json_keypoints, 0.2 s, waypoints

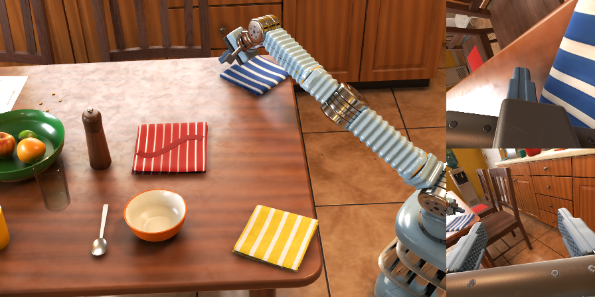R 307 -279 199, 98 18 -7, 18 -98 -8, 94. L 803 255 32, 70 1 -71, -71 -1 -70, 0. Camera -478 1533 1195, 55 -54 -64, -72 -69 -4
{"right": {"points": [189.7, -301.0, 208.0, 297.3, -223.2, 204.0, 317.5, -335.0, 194.8]}, "left": {"points": [718.7, 253.6, 117.1, 795.9, 255.3, 24.7, 810.1, 255.4, 38.7]}}

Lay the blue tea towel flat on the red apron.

{"right": {"points": [189.1, -300.8, 208.0, 296.7, -223.0, 204.3, 316.9, -334.9, 195.1]}, "left": {"points": [704.1, 251.6, 106.3, 781.1, 254.6, 13.8, 795.5, 255.0, 28.0]}}
